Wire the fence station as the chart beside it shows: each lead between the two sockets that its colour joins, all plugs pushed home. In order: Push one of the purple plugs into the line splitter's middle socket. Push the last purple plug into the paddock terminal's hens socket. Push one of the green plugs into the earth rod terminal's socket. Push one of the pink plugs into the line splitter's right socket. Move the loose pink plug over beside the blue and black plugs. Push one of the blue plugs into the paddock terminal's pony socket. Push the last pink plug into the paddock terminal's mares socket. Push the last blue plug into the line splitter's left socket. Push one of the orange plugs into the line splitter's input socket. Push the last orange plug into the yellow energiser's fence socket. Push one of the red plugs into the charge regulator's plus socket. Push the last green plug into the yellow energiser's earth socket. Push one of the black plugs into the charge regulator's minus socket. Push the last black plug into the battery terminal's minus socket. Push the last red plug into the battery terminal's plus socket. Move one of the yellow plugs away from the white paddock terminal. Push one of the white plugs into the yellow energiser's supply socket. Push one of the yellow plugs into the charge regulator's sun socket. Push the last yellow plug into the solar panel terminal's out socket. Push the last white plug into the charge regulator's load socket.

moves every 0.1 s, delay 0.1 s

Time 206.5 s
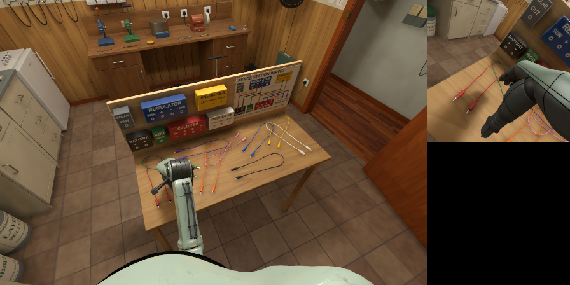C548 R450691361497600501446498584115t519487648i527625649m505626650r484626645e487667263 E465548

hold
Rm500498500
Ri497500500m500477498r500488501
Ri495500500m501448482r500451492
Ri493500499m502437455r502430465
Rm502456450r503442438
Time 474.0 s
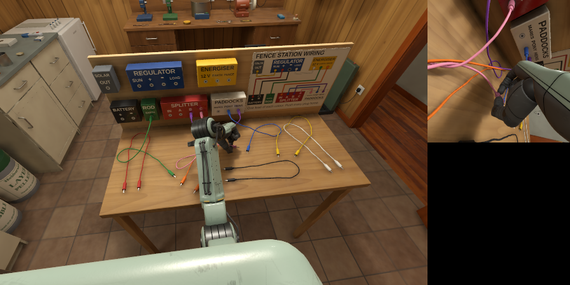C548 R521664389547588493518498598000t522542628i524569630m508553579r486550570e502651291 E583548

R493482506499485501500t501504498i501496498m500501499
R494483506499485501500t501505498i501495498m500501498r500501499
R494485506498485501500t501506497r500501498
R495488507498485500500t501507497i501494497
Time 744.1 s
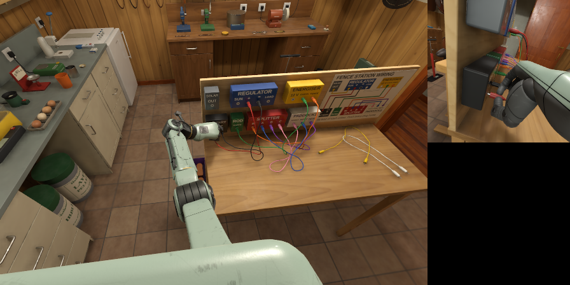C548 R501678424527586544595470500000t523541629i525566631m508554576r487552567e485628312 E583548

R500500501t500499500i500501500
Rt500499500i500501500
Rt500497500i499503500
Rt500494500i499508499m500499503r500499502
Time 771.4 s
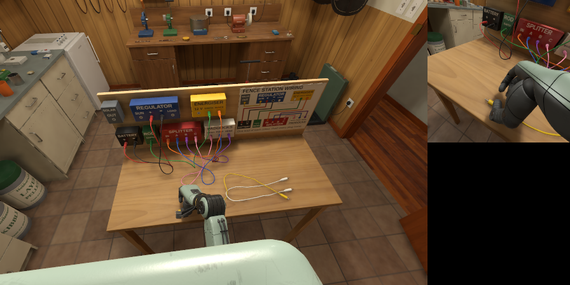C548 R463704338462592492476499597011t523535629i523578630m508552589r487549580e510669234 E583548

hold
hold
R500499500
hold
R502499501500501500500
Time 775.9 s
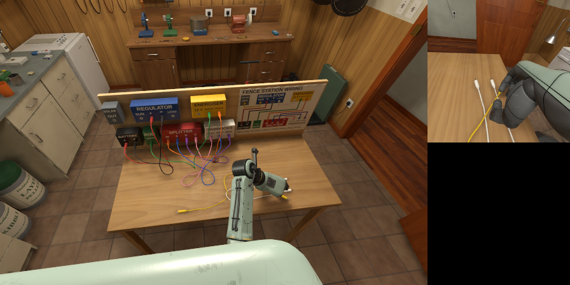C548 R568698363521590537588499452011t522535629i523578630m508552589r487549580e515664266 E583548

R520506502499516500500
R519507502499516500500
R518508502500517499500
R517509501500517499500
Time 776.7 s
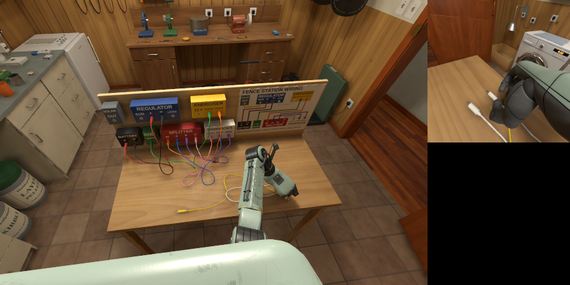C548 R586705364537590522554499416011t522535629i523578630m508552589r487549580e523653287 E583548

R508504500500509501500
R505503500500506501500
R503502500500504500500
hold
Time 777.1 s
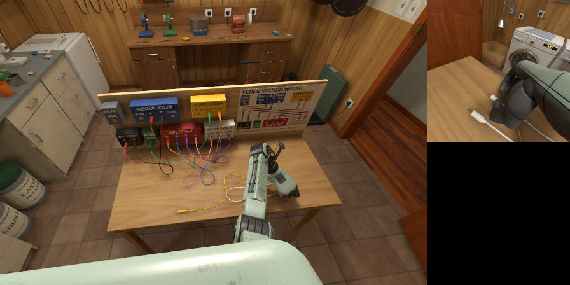C548 R589707363539590517543499410011t522535629i523578630m508552589r487549580e526648294 E583548

hold
R500502499499500500500
R501505499
R501508499498500500500
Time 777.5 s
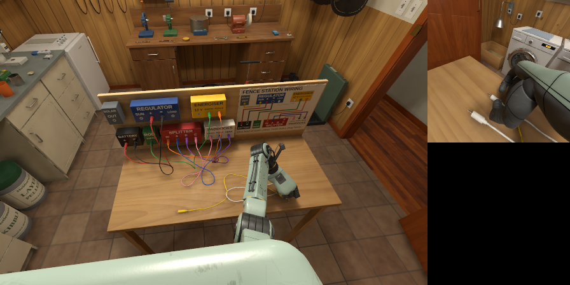C548 R589708363539590516542498409011t522535629i523578630m508552589r487549580e527647295 E583548

R500512498497501501500
R500513498497501501500
R500513498497501500500
R500510498497500500500
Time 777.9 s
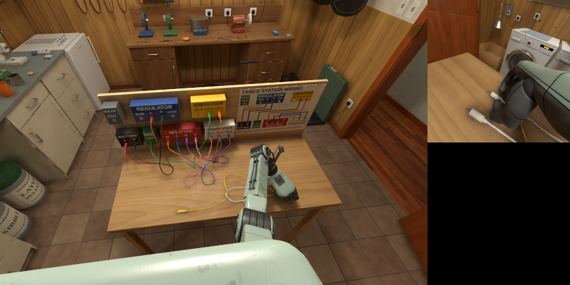C548 R590713362539591512541495409011t522535629i523578630m508552589r487549580e528645297 E583548

R500506499
hold
hold
hold
Rt499502501i500497500
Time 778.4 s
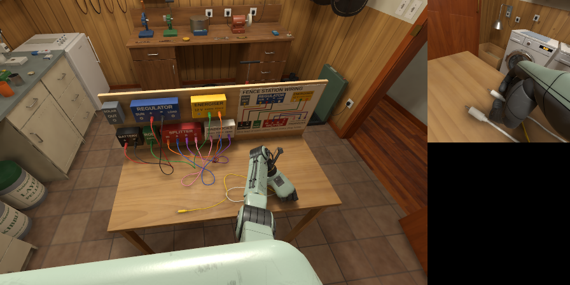C548 R590715362539592511541493409011t523535628i523578630m508552589r487549580e528643299 E583548

Rt499504501i500495500
hold
Ri501495500
Ri501495500
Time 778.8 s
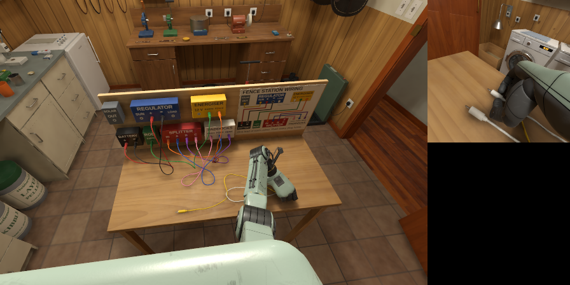C548 R590715362539592511541493409005t523538628i524574631m508552589r487549580e528643299 E583548

Rt499501500i501495500
Rt499502500i500495500
Rt499503500i500498500
Rt499500500i500499499
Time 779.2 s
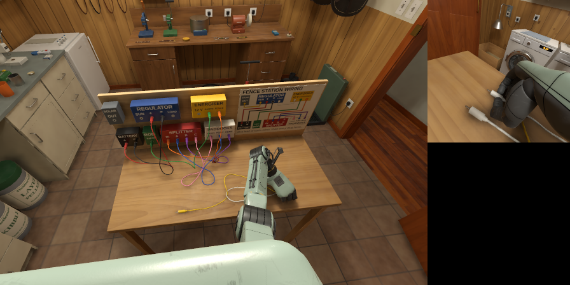C548 R590715362539592511541493409001t523540628i524568631m508552589r487549580e528643299 E583548

Rt500502499i501497498m500500498r500500497
Rt500503498i501495497m500500496r500500496
Ri501496498
Rt500505499i501496498m500500496r500500497
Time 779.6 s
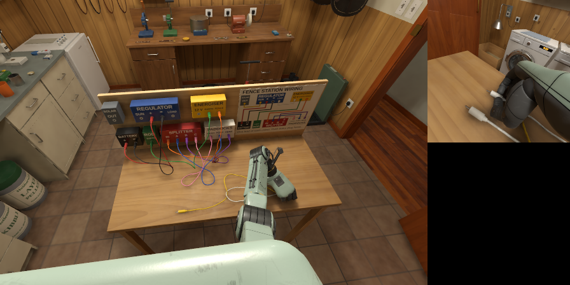C548 R590715362539592510541493409000t523540627i525567630m508552586r487549577e528643299 E583548

Rm500500496r500500497
Rt500504500i500496499m500500496r500500497
Rm500500496r500500497
Rm500500496r500501497
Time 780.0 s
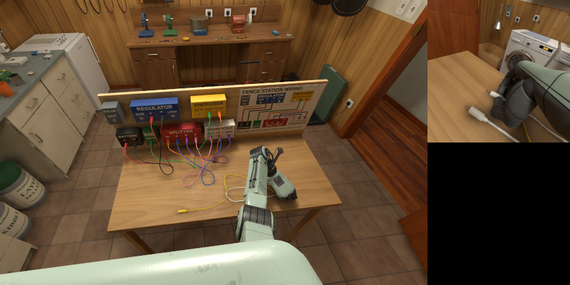C548 R590715362539592510541493409000t523541627i525567630m508552582r487549573e528643299 E583548

R500502498t500506498i501494497m500500496r500501497
R500499498m500501497r500501497
R500496499t500507498i501494497m500501498
R500493500t501506499i501495498m500501498r499501498
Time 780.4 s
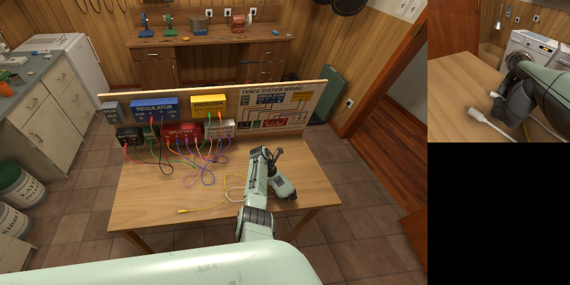C548 R590715361539592510541493409000t522541628i525566630m508553577r487550569e528644299 E583548

R500491500t501503500i501497499m500501499r499502499
R500490499m500500501r500501500
R500490500m500500502r500500501
R500494500
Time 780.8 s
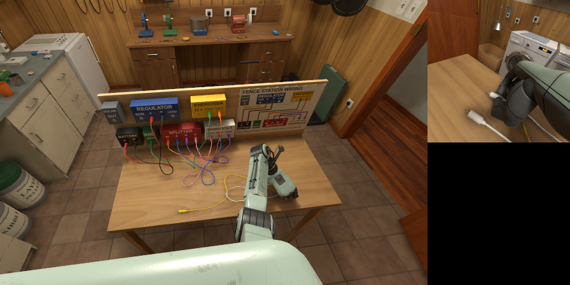C548 R590711361539592510541493409000t522541629i525567631m508554576r486551568e528644298 E583548

Rm500500502r500499501
hold
hold
hold
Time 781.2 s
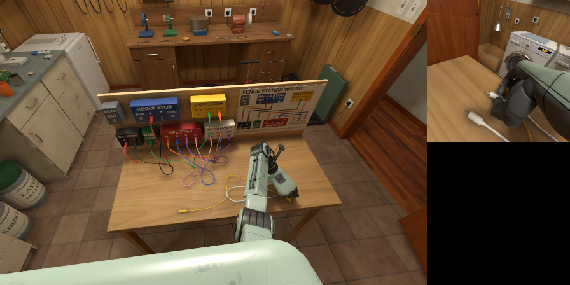C548 R590710361539592510541493409000t522541629i525567631m508554579r486550569e528645297 E583548

hold
R502499498
R503499495500500501500
R505498491501499502500
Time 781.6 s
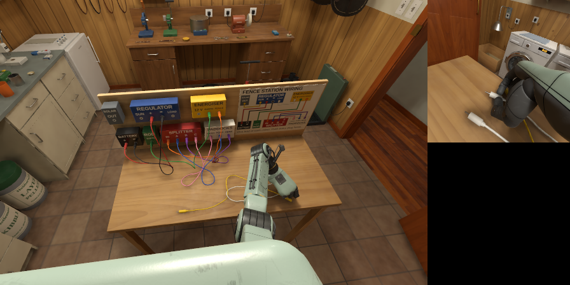C548 R590710361539592510541493409000t522541629i525567631m508554579r486550569e528645297 E583548

R508497487501498503500
R510495483501496504500
R510493479501495504500
R508491478501493504500
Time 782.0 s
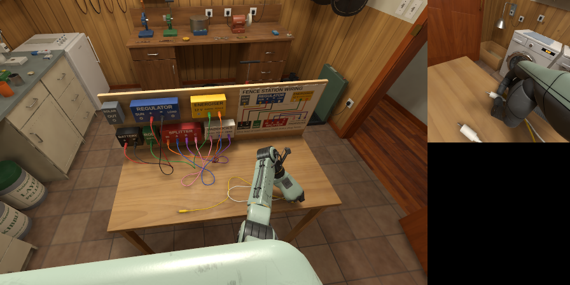C548 R593708355533593513545497411000t523541629i525567631m508554579r486550569e528650290 E583548

R506488478500491503500t501504498i500496498
R503484479500490501500m500500498r500501499
R500482480500490500500t501505497i500495497
R498480482500488500500t501506497i501494497m500500498r500501499
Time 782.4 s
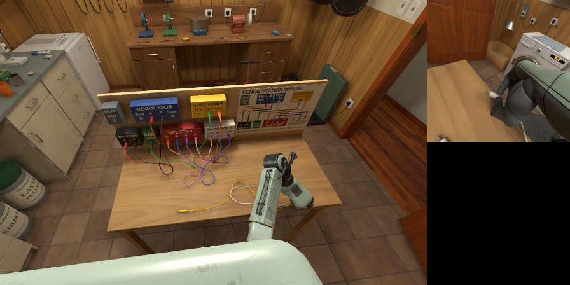C548 R594702346527594519557500418000t523541629i525567631m508554578r486551569e527658277 E583548

R496479485500487499500t501507497
R495479489500487499500i501493497
R495480493499487499500t501508496i501492496m500500499r500500499
R494481496499487499500
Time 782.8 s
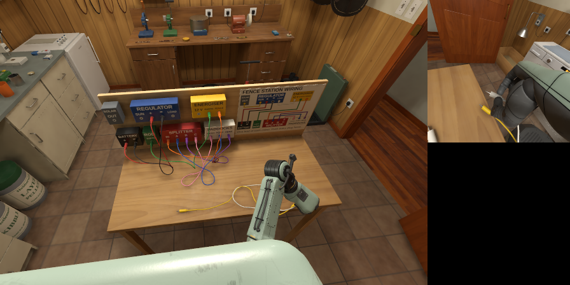C548 R592692340523594524572499431000t523541629i525566631m508554576r486552568e523663267 E583548

R491482499500486500500
R489482501500486500500
R488483501500486500500t501507497i501494497
R487484502500486500500t501505498i501496498
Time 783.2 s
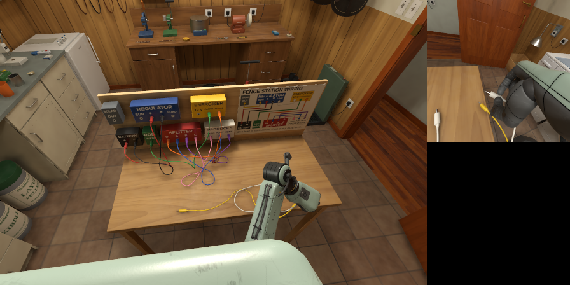C548 R587684340518594528585499448000t523541629i525566631m508554576r486551567e521665261 E583548

R486484503500486500500t501504498m500500501r500500501
R485485505500487500500m500500502r500500502
R485485506500487500500
R484485507500486500500m500500502r500499501
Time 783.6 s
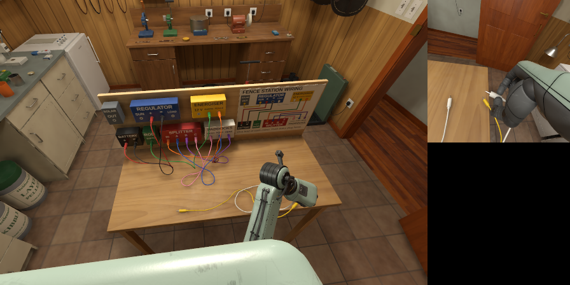C548 R580677342512594531594498467000t523541629i525566631m508554577r486551569e519666258 E583548

R483486509500486501500
R483488509501487501500
R485489509501489500500
R488492508500491500500
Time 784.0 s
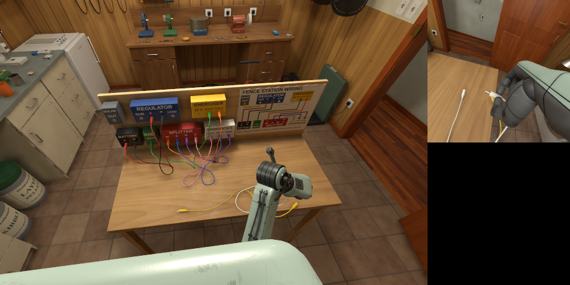C548 R572671346505594533599499487000t523541629i525566631m508554578r486551569e518666258 E583548

R490493507500493500500
R493496504500495501500
R497498502
R499499501501499500500
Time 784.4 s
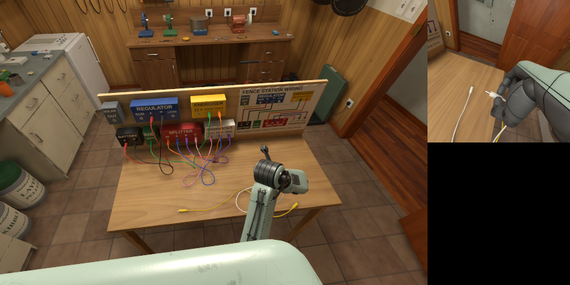C548 R568669348502594533600499496000t523541629i525566631m508554578r486551569e518666259 E583548

hold
R500500500500500500500
hold
hold
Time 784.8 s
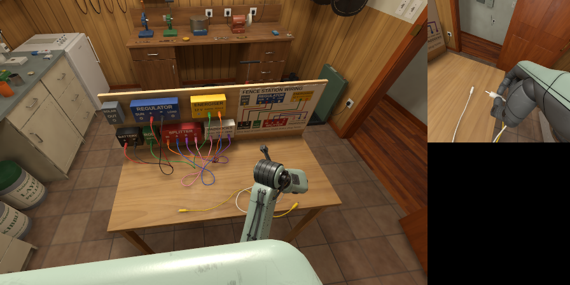C548 R568669348502594533600499497000t523541629i525566631m508554578r486551569e518666259 E583548

R500499502
R500499505500499500500
R499500510500498500500
R499500515499497500500
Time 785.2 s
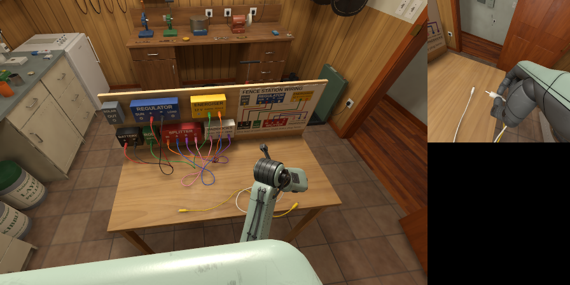C548 R568669350502594533600499498000t523541629i525566631m508554578r486551569e518665260 E583548

R498499520499495499500
R498499523499494499500
R498498526500494500500r500500501
R497498527500494500500
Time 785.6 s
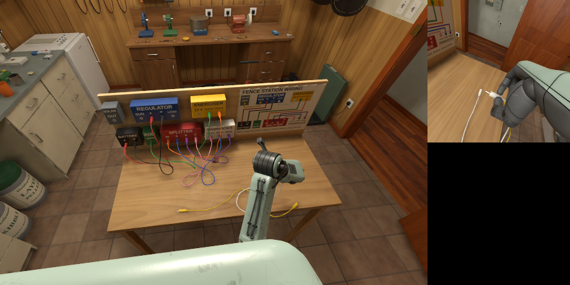C548 R567668359500595532600498505000t523541629i525566631m508554578r486550569e519664265 E583548

R497498526500494500500t501505498m500500499r500501500
R497497526500493500500t501506497i501495497r500501498
R498497526499492500500t501507497i501494497m500500498
R498496526499491500500i501493497
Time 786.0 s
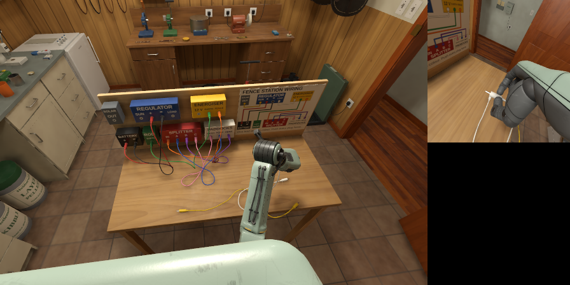C548 R565668371497595531599498516000t523541629i525566631m508554578r486551569e521660273 E583548

R496494524500489500500t501508496i501493496
R493492520500487501500
R487489514500488502500r500500499
R481486508500490502500
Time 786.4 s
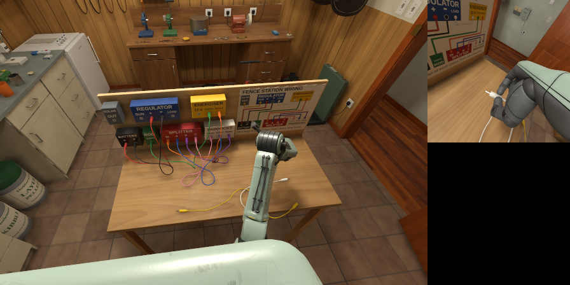C548 R563665380491596528595500532000t523541629i525566631m508554576r486551568e523657280 E583548

R478486504499492501500t501507497i501494497
R477486503499492501500t501505498i501496498
R477487503500493502500t501504498i501497498r500500501
R477488502500494502500m500500501r500500502
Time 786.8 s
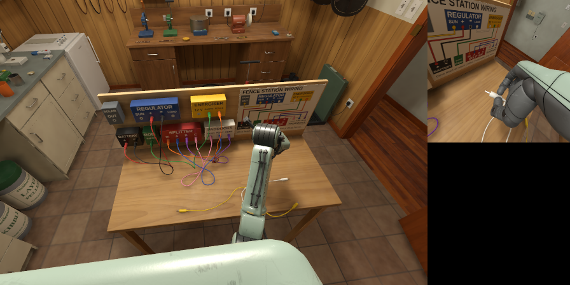C548 R552659382485596526590502544000t523541629i525566631m508554576r486551567e523655284 E583548

R477488501499493502500m500500502
R476488501499493502500r500499502
R476489502499494502500
R476490502499494502500
